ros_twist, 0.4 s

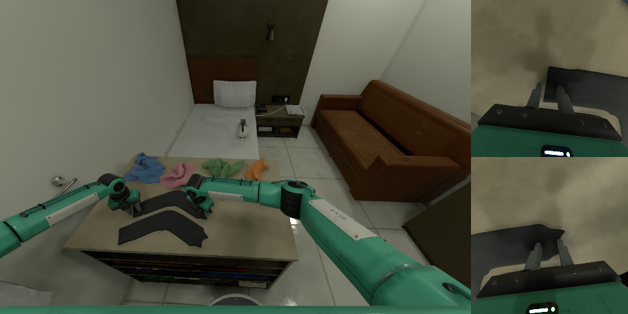R 522 158 814, 0 0 -100, -49 -87 0, 32. L 529 495 814, 0 0 -100, 43 -90 0, 30. Base. Head 0 42. Camera 138 3 1521, 74 0 -67, 0 -100 0

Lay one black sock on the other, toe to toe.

right_twist: {linear: {x: 0.003, y: 0.004, z: -0.001}, angular: {x: 0.00, y: 0.01, z: 0.00}}
right_gripper: {position: 0.026}
left_twist: {linear: {x: 0.001, y: -0.003, z: -0.002}, angular: {x: -0.01, y: 0.00, z: 0.00}}
left_gripper: {position: 0.027}
cmd_vel: {linear: {x: 0.000, y: 0.000}, angular: {z: 0.000}}
head: {pan: 0.00, tilt: 0.00}
